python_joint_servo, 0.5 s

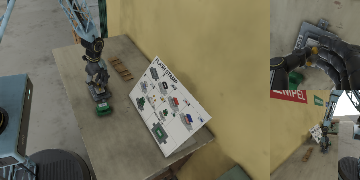R joints -41 37 -2 125 5 18 4, 464 330 864, 0 0 -100, 85 52 0, 12, tips 0 -19 175, 30 15 177, 0 17 177, -30 14 177. Torso joints 555. Base. Camera 423 -394 1616, 24 62 -75, 96 -28 8
arm.servo_j([-0.722, 0.653, -0.042, 2.175, 0.085, 0.313, 0.061])
arm.gripper.move(0.012)
arm.move_thumb(0.000, -0.019, 0.175)
arm.move_index(0.030, 0.015, 0.177)
arm.move_middle(0.000, 0.017, 0.177)
arm.move_ring(-0.030, 0.014, 0.177)
torso.move(0.555)
base.move(0.000, 0.000, 0.000)

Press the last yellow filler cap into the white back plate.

arm.servo_j([-0.724, 0.631, -0.045, 2.180, 0.083, 0.329, 0.063])
arm.gripper.move(0.020)
arm.move_thumb(0.000, -0.023, 0.175)
arm.move_index(0.030, 0.018, 0.177)
arm.move_middle(0.000, 0.019, 0.177)
arm.move_ring(-0.030, 0.017, 0.177)
